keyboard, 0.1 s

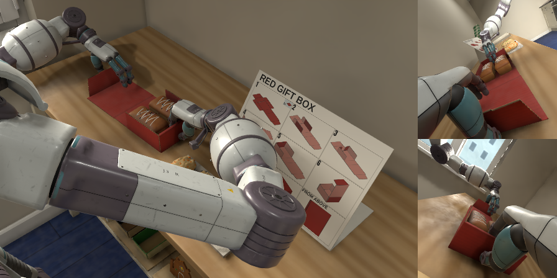R -97 896 999, -28 90 33, -57 -43 70, 8, tips 21 38 153, 29 65 154, 6 68 154. L -334 899 1266, 29 94 -18, -79 34 51, 84, tips 22 -4 153, 30 -108 155, 6 -109 154. Base. Camera 938, 0 68 73, 100 0 0

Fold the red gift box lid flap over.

R> x8 L> d1 r7 s2 x15 thumb 0 -2 -1
